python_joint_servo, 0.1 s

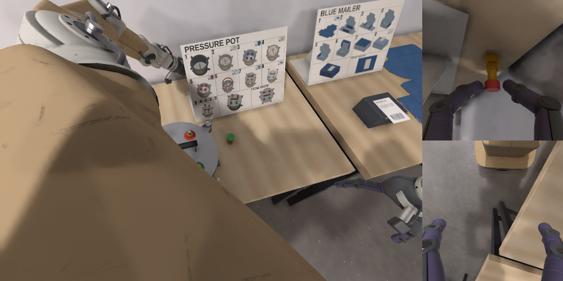R joints 93 5 -97 81 -84 4 76, 398 -93 198, 0 0 -100, 0 100 0, 126, tips 0 -74 146, 0 74 147. L joints 41 74 -99 56 10 13 11, 394 686 54, 67 8 -74, -13 99 -1, 27, tips 0 22 146, 0 -21 147. Torso joints 580. Base. Head 55 60. Camera 55 58 652, 29 41 -87, 82 -57 0
right.servo_j([1.632, 0.091, -1.696, 1.419, -1.459, 0.070, 1.329])
right.gripper.move(0.126)
right.move_thumb(0.000, -0.074, 0.146)
right.move_index(0.000, 0.074, 0.147)
left.servo_j([0.723, 1.291, -1.726, 0.973, 0.168, 0.224, 0.196])
left.gripper.move(0.027)
left.move_thumb(0.000, 0.022, 0.146)
left.move_index(0.000, -0.021, 0.147)
torso.move(0.580)
base.move(0.000, 0.000, 0.000)
head.move(0.959, 1.046)

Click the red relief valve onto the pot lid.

left.gripper.move(0.020)
left.move_thumb(0.000, 0.018, 0.146)
left.move_index(0.000, -0.016, 0.147)
